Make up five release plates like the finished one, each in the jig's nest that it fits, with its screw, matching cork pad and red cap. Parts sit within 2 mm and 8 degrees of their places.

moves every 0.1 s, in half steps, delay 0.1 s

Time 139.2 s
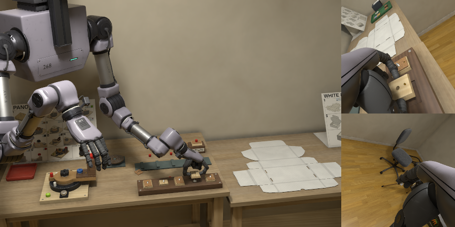C522 R435659547500600500575500434096t515488623i526605624m505606625r484606622l460602603e357664576 L520748666500600500404500472022t515479609i523429610m505455563r488458556l472460551e430674699

L498510499
L500508500
L500506500
L500504500
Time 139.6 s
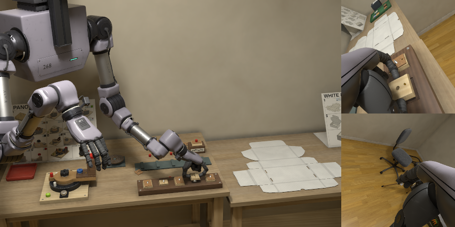C522 R435659547500600500575500434096t515488623i526605624m505606625r484606622l460602603e357664576 L520750666500600500404500472022t515479609i523429610m505455563r488458556l472460551e431674698

L500502500
hold
hold
L500506500
L500510500
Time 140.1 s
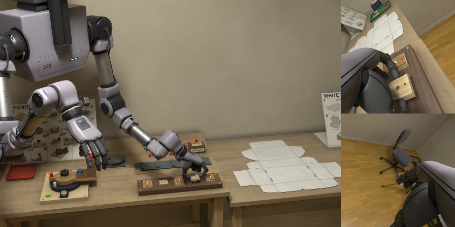C522 R435659547500600500575500434096t515488623i526605624m505606625r484606622l460602603e357664576 L520751666500600500404500472022t515479609i523429610m505455563r488458556l472460551e431674698

L502510501
L502510501
L502508501
L500506500
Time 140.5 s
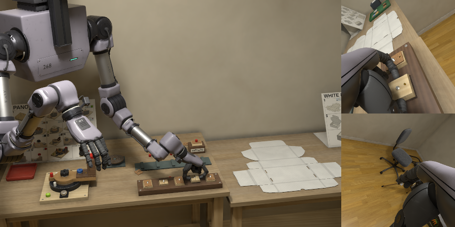C522 R435659547500600500575500434096t515488623i526605624m505606625r484606622l460602603e357664576 L520753666500600500404500472022t515479609i523429610m505455563r488458556l472460551e432674697

hold
hold
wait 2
L498500499499502502500
hold
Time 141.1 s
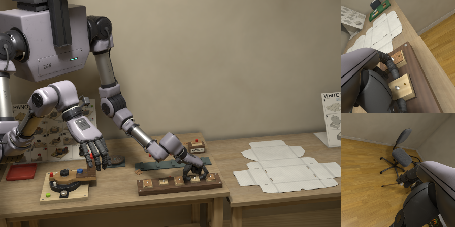C522 R435659547500600500575500434096t515488623i526605624m505606625r484606622l460602603e357664576 L520754666499600500404499473022t515479609i523429610m505455563r488458556l472460551e432674697

hold
L501502498t501494498i500506499
Lt500498500i500502500
Lt500501500i500499500
L500500500
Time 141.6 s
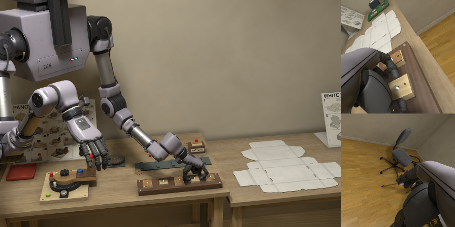C522 R435659547500600500575500434096t515488623i526605624m505606625r484606622l460602603e357664576 L520754666499600500404499473022t515479609i523429610m505455563r488458556l472460551e432674697

Lt500502500
Lt500502500i500498500
Lt500504501i500497500
Lt500504500
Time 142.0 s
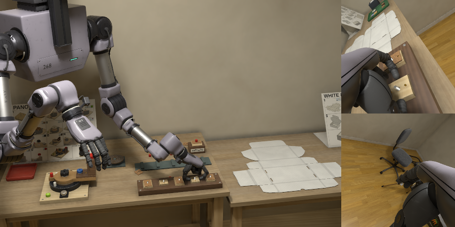C522 R435659547500600500575500434096t515488623i526605624m505606625r484606622l460602603e357664576 L520754666499600500404499473024t515480609i523427610m505455563r488458556l472460551e432674697

Lt500504500
hold
Lt500503500
hold
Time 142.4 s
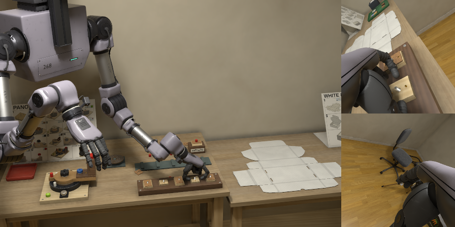C522 R435659547500600500575500434096t515488623i526605624m505606625r484606622l460602603e357664576 L521754666499600500404499473027t515482609i523425610m505455563r488458556l472460551e432674697

Lt500503500
hold
Lt501504500
hold
hold
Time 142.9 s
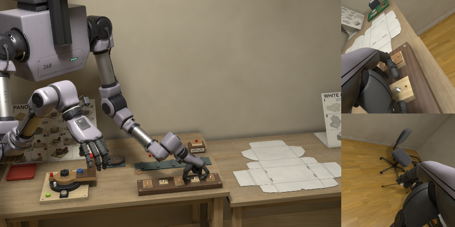C522 R435659547500600500575500434096t515488623i526605624m505606625r484606622l460602603e357664576 L521753666499600500404499473028t515483608i523425610m505455563r488458556l472460551e432674697

L496498500
L496492500
L496486500
L497480498t500502500
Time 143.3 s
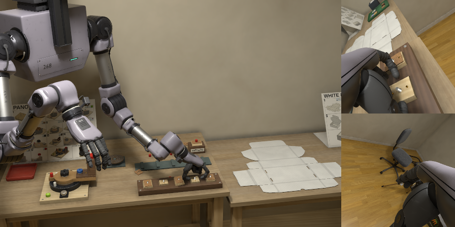C522 R435659547500600500575500434096t515488623i526605624m505606625r484606622l460602603e357664576 L520752666499600500404499473029t516484608i523425610m505455563r488458556l472460551e431674698

L498474499
L499472502t500498500i500502500m500502512r500502510l501502509
L491482504500510500500t500496500i500501500
L478494510502520501500i500503499m500500508r500501507l500501506
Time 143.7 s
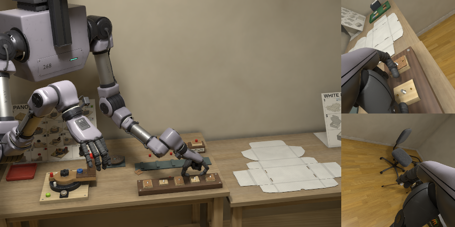C522 R435659547500600500575500434096t515488623i526605624m505606625r484606622l460602603e357664576 L520747666499600500404499474028t516485609i523426610m505457569r489460561l473462556e429674700

L458500519502528504500t499500500i500501500m500499502r500500502l500500502
L441500527504532505500t500497500i500501500r500500501
L427500535504532505500i500502500
L417500540502532504500t500494499i499505499m500500498r500500498l500500498
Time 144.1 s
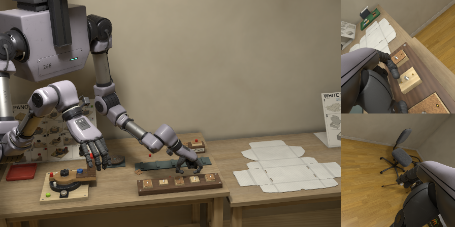C522 R435659547500600500575500434096t515488623i526605624m505606625r484606622l460602603e357664576 L510747670497600503400497494024t516481609i523427610m505456574r489460566l473462560e418674710

L411500542502534504500t500499500i500499500m500500501r500501500l500500499
L410500539504534505500i500498500m500500501r500500501l500500501
L415502535504534505500m500500501r500500501l500500501
L414502537504534505500
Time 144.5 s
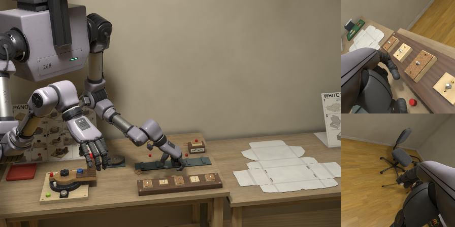C522 R435659547500600500575500434096t515488623i526605624m505606625r484606622l460602603e357664576 L491746679495600506402494519022t516479609i523428609m505456574r489460566l473463559e403670723

L412502540504532505500
L410502539505532503500
L411504537503534502500
L415508535503534502500
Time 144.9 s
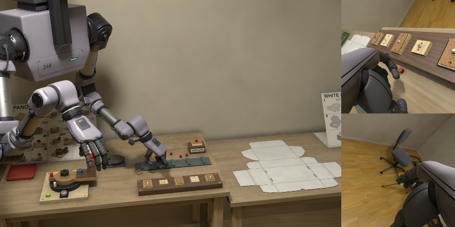C522 R435659547500600500575500434096t515488623i526605624m505606625r484606622l460602603e357664576 L472747687495599511410491542022t516480609i523428609m505456574r489460566l473462559e389662732

L430516530505532503500
L446524523505530503500
L463524517503526502500
L478520512502520501500
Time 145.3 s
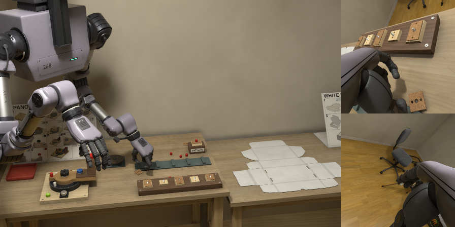C522 R435659547500600500575500434096t515488623i526605624m505606625r484606622l460602603e357664576 L459750693497599516422488561023t516480609i523428609m505456574r489460566l473462559e383657736

L491510506
hold
L500500500500500500500
hold
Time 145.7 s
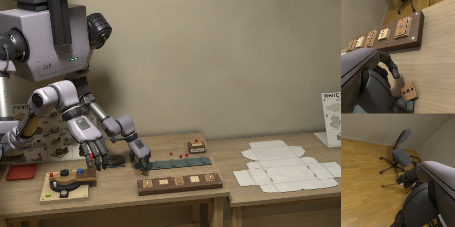C522 R435659547500600500575500434096t515488623i526605624m505606625r484606622l460602603e357664576 L457752695498599517426487566023t516480609i523428609m505456574r489460566l473462559e383657737

L500504500
L500514500501500503500
L501526498
L502528497
L501526498
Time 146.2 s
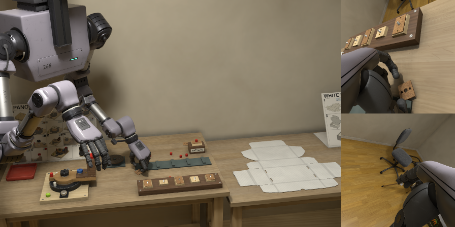C522 R435659547500600500575500434096t515488623i526605624m505606625r484606622l460602603e357664576 L457756694497599517427486566023t516480609i523428609m505456574r489460566l473462559e385659735

L500518500
L500510500t500498500i500501501
Lt500494500i500505500
L499504502
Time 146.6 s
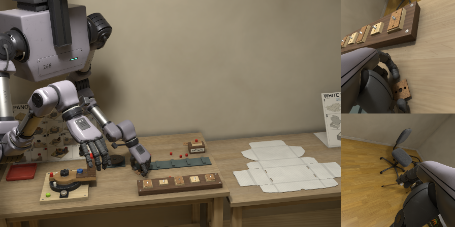C522 R435659547500600500575500434096t515488623i526605624m505606625r484606622l460602603e357664576 L457759694497599517427487566021t516479609i523429609m505456574r489460566l473462559e386660734

Lt500497500i500505500
Li500504501
Lt500503499i500500501
Lt500500499i500502499m500500498r500500499l500500499
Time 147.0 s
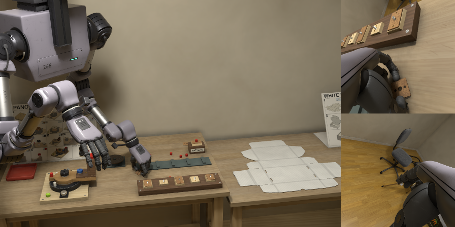C522 R435659547500600500575500434096t515488623i526605624m505606625r484606622l460602603e357664576 L457759694497599516426487566015t516475609i523433609m505456574r489460566l473462559e386660734

Lt500498499m500500497r500500497l500500497
Lt500496499i500504499m500500497
Lm500500497r500500497l500500497
Lm500500497r500500497l500500498
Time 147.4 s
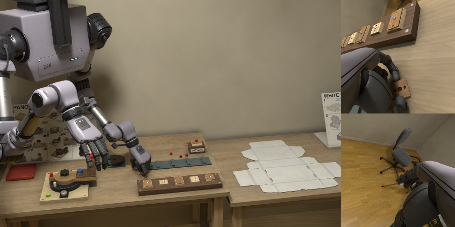C522 R435659547500600500575500434096t515488623i526605624m505606625r484606622l460602603e357664576 L457759694497599517426487566015t515475608i523434609m505456571r489460563l473462557e386660734

Lm500500497l500500498
L497500501i500504499m500500497r500500497l500499498
L497494501m500500497
L499484502499502502500
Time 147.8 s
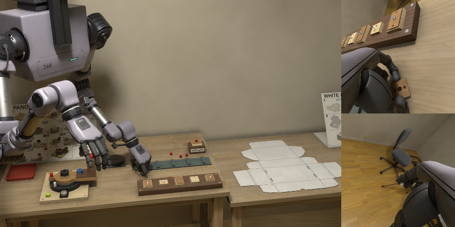C522 R435659547500600500575500434096t515488623i526605624m505606625r484606622l460602603e357664576 L457759694497599517426486566015t515475608i523434609m505456567r489460560l473462554e385660734

L504468498499516502500t501497499m500499498r500499499l500499499
L509456489497534501500
L517446480496550500500
L523444474496560500500r500499499l500500499
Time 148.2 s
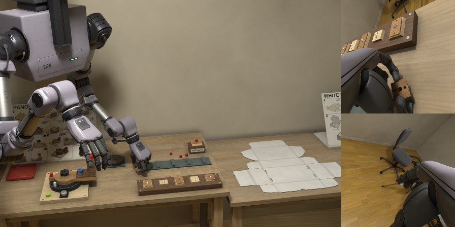C522 R435659547500600500575500434096t515488623i526605624m505606625r484606622l460602603e357664576 L458752693499599516439487578015t515475609i523435609m505455565r488459558l472461553e387657740

L530462467494562501500
L534486460493564503500
L538498457493564503500
L538500457495564504500
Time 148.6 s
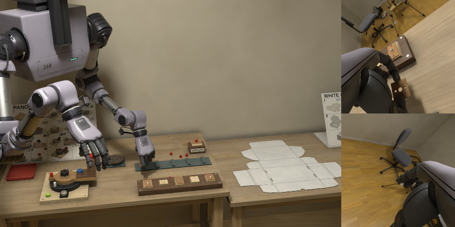C522 R435659547500600500575500434096t515488623i526605624m505606625r484606622l460602603e357664576 L464746685505599511480490597015t516475609i523435609m505455565r488458557l472461552e402660744

L536500456495562504500
L536498456495562504500
L538498457497562505500
L539498459499562506500
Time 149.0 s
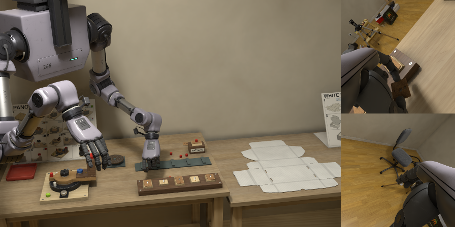C522 R435659547500600500575500434096t515488623i526605624m505606625r484606622l460602603e357664576 L472746676507600505526493596015t516475609i523435609m505455565r488458557l472461552e418667737

L541498457498562508500
L542500455498564508500
L539500459499562506500
L537500459500562504500
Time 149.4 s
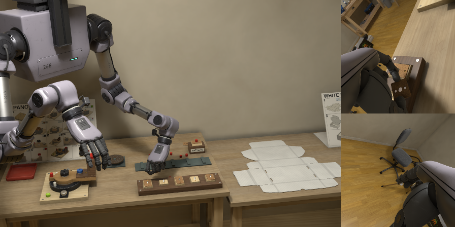C522 R435659547500600500575500434096t515488623i526605624m505606625r484606622l460602603e357664576 L480746667504600501566496575015t516475609i523435609m505455565r488458557l472461552e434671720

L528500466501560506500
L521500473501558506500
L513506482502550504500
L507512488503538502500
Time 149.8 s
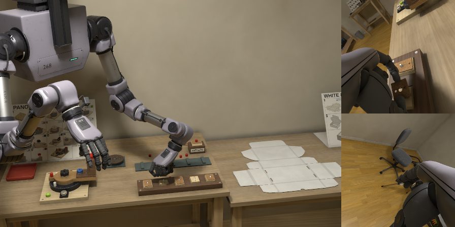C522 R435659547500600500575500434096t515488623i526605624m505606625r484606622l460602603e357664576 L486746660501600499592500540015t516475609i523435609m505455565r488458557l472461552e443672701

L502508492502520501500
hold
hold
hold
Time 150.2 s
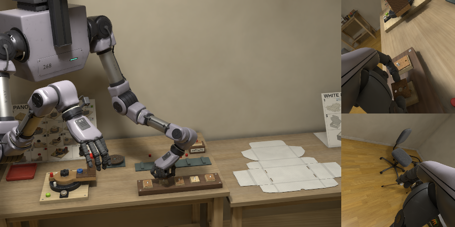C522 R435659547500600500575500434096t515488623i526605624m505606625r484606622l460602603e357664576 L486747659500600499596500528015t516475609i523435609m505455565r488458557l472461552e445671697

L498504499511500493500
L497504498523500486500
L497504493527498483500
L498504496527498483500
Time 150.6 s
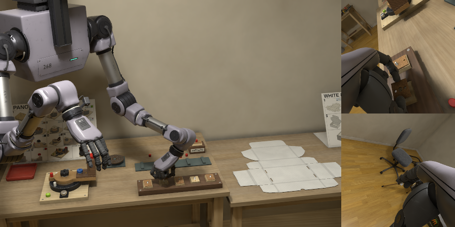C522 R435659547500600500575500434096t515488623i526605624m505606625r484606622l460602603e357664576 L486748659506599510596491528015t516475609i523435609m505455565r488458557l472461552e441672692

L499508497516500489500
L499512497508500495500
L502514501t501496498i500503500
L500514500
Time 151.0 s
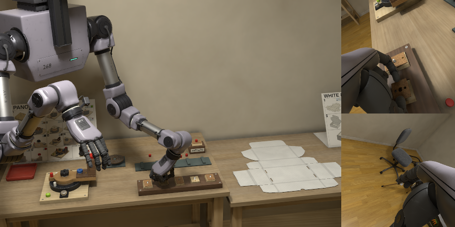C522 R435659547500600500575500434096t515488623i526605624m505606625r484606622l460602603e357664576 L486750659513597520595482527015t516475609i523435609m505455565r488458557l472461552e440672689

L500514500
L501510498t500497500i500504499
L501508498t500498500
L501510498
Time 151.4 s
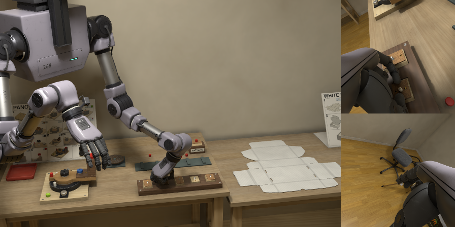C522 R435659547500600500575500434096t515488623i526605624m505606625r484606622l460602603e357664576 L486752659512597520595482527009t516471607i522439607m505455565r488458557l472461552e440671688

L503508499t500498500i500502501
hold
hold
Lt500498500i500502502
hold
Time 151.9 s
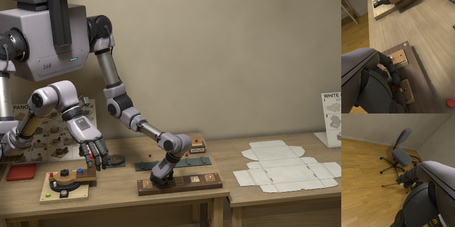C522 R435659547500600500575500434096t515488623i526605624m505606625r484606622l460602603e357664576 L485752659512597520595483527005t516469607i522441606m505455565r488458557l472461552e440671688

hold
Li500502502
L507502500t500499500
L506494501
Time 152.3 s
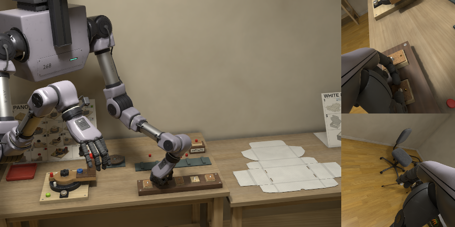C522 R435659547500600500575500434096t515488623i526605624m505606625r484606622l460602603e357664576 L485752659512597520595483527004t516467607i522441606m505455565r488458557l472461552e440671688

L506490501t500499499i500503501
Lt500498499i500503500
Lt500497500i500503500
Lt499501502i500498502m500501508r500502508l500501507
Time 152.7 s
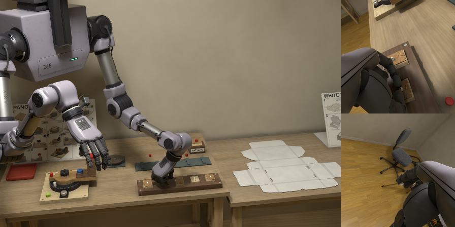C522 R435659547500600500575500434096t515488623i526605624m505606625r484606622l460602603e357664576 L486751659513597520595482527000t516465607i522445608m505455565r488458557l472461552e440672688

Lt499498502i500501502m500501509r500502509l500502508
Lt499496501i499503501
Lt500495500m500500503l500500502
Lt500501500i500498500
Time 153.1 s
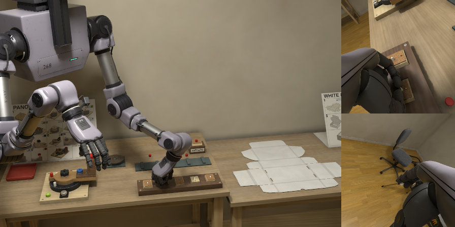C522 R435659547500600500575500434096t515488623i526605624m505606625r484606622l460602603e357664576 L486751659513597520595482527000t515462608i521447609m505456574r489460566l473463560e440672688

L500498500t500506500i501492500
L500496500t500510500i501489500
L500480500t500511501i501489500
L500462500t500511500i501490500
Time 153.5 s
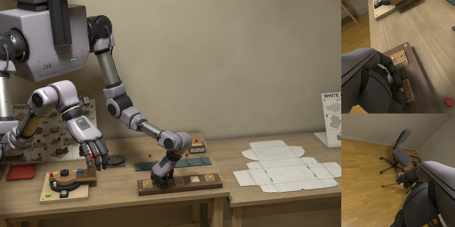C522 R435659547500600500575500434096t515488623i526605624m505606625r484606622l460602603e357664576 L486749659513597520595482527010t515471609i522436609m505456574r489460566l473462560e439672689

L500468500t500509501i501492500
L500488500t500505500
hold
L501500498
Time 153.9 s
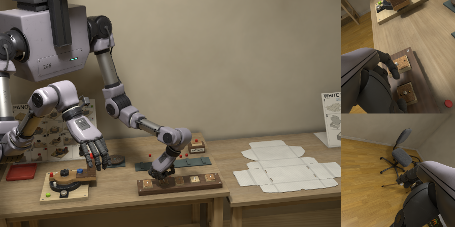C522 R435659547500600500575500434096t515488623i526605624m505606625r484606622l460602603e357664576 L486745659513597520595482527022t515479609i523428609m505456574r489460566l473462560e438672690

Lt500500499
L501500506500484500500
L505502515497466501500
L508502529497450501500
L512502538496440502500
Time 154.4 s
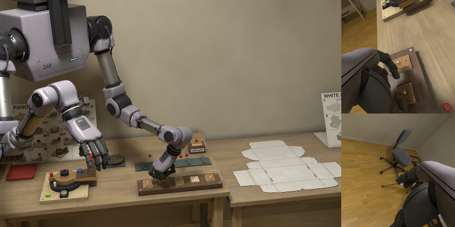C522 R435659547500600500575500434096t515488623i526605624m505606625r484606622l460602603e357664576 L487745661509597521589482542022t515479608i523428609m505456574r489460566l473462560e439672697

L515502549494436501500
L518500558496434500500
L517500564496434500500
L517500564496432500500
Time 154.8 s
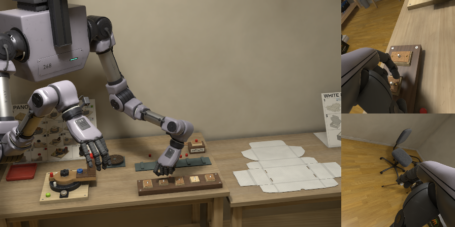C522 R435659547500600500575500434096t515488623i526605624m505606625r484606622l460602603e357664576 L490745671499598521560484578022t515479608i523428609m505456574r489460566l473462560e440671718

L517500564496432500500
L517502564494434499500
L515502563495434497500
L515500563497434498500
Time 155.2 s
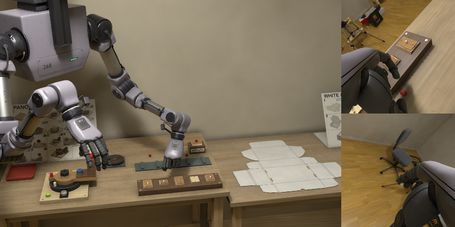C522 R435659547500600500575500434096t515488623i526605624m505606625r484606622l460602603e357664575 L493745685490598515516486598022t515479608i523428609m505456574r489460566l473462560e439663740

L516502562497434498500
L517504564496434495500
L512504564499434494500
L513502562499434494500
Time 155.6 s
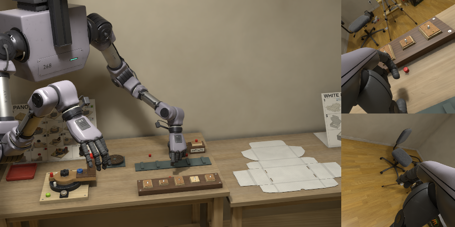C522 R435659547500600500575500434096t515488623i526605624m505606625r484606622l460602603e357664576 L496746698486599508468488594022t515479608i523428609m505456574r489460566l473462560e435654754

L515502561499436494500
L512502564499434494500
L513500562500434496500
L515500561500434496500
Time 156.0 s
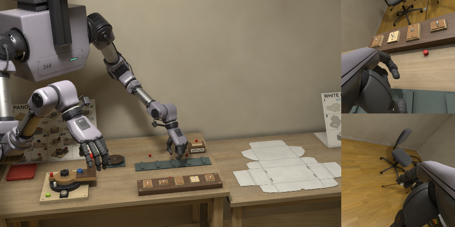C522 R435659547500600500575500434096t515488623i526605624m505606625r484606622l460602603e357664576 L499746710487599500428490568022t515479608i523428609m505456574r489460566l473462560e429650761

L516500562501434494500
L513502562503434495500
L513502562503434495500
L513500562503432495500
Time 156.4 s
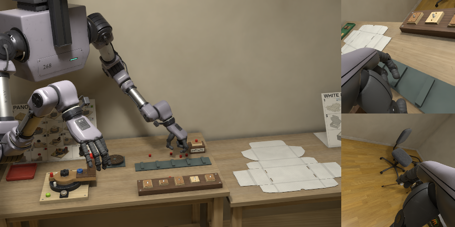C522 R435659547500600500575500434096t515488623i526605624m505606625r484606622l460602603e357664576 L502746723490599496404492526022t515479608i523428609m505456574r489460566l473462560e424648763

L513500562503434495500
L515502561505434496500
L515502561504434498500
L515500561504432498500
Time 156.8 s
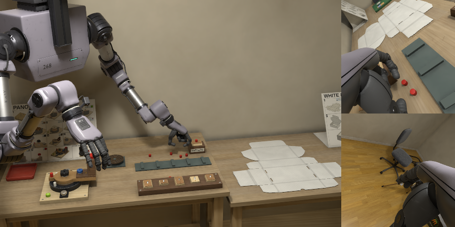C522 R435659547500600500575500434096t515488623i526605624m505606625r484606622l460602603e357664576 L505746736495600494402494479022t515479608i523428609m505456574r489460566l473462560e424648763

L513498562506432499500
L514498558506434499500
L516500559506434499500
L517500560506436499500
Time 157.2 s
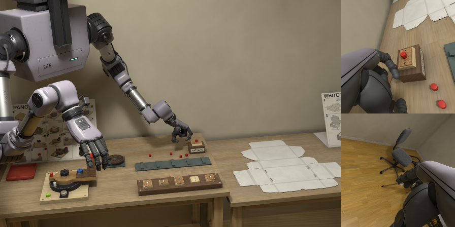C522 R435659547500600500575500434096t515488623i526605624m505606625r484606622l460602603e357664576 L508745748499600494424496435022t515479608i523428609m505456574r489460566l473462560e428650761

L515502561506434501500
L511502558505434503500
L511510551505434503500
L512520542505440503500
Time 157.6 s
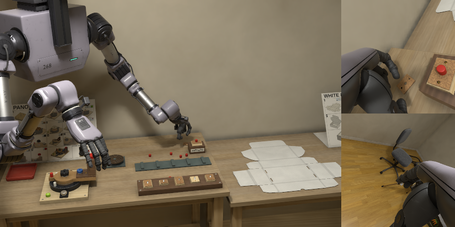C522 R435659547500600500575500434096t515488623i526605624m505606625r484606622l460602603e357664576 L512746761501600497464498407022t515479608i523428609m505456574r489460566l473462560e436653756

L507524528503448502500
L506520518503458502500
L502512508503474502500
hold
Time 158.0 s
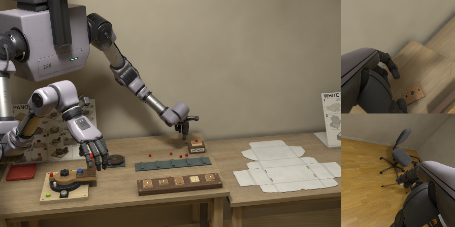C522 R435659547500600500575500434096t515488623i526605624m505606625r484606622l460602603e357664576 L513750767501600499498499400022t515479608i523428609m505456574r489460566l473462560e444657747

hold
hold
L500512500
L499524502
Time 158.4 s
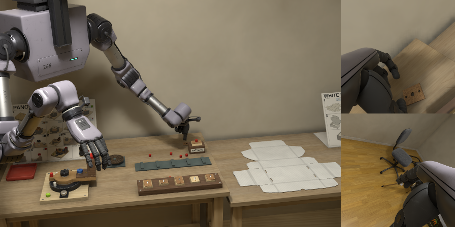C522 R435659547500600500575500434096t515488623i526605624m505606625r484606622l460602603e357664576 L513750767500600500500500400022t515479608i523428609m505456574r489460566l473462560e444658746

L499530502
L499532502
L498530499
L499524497
